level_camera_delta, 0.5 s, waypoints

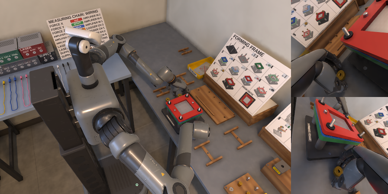R 247 995 614, -1 100 -1, 31 1 95, 40, tips 17 19 124, 26 75 125, 6 76 125, -15 75 121. L 197 991 918, 0 100 1, -99 0 -16, 40, tips 17 -19 124, 26 -75 125, 6 -77 124, -15 -75 121. Base. Camera 1014, -2 74 67, 100 3 0

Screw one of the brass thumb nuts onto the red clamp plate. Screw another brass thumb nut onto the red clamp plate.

R500504500500500500484t500512499i499492500m500494500r501490500 L501504500500500500487t500492500i499507500m500506500r501510500 B500500500
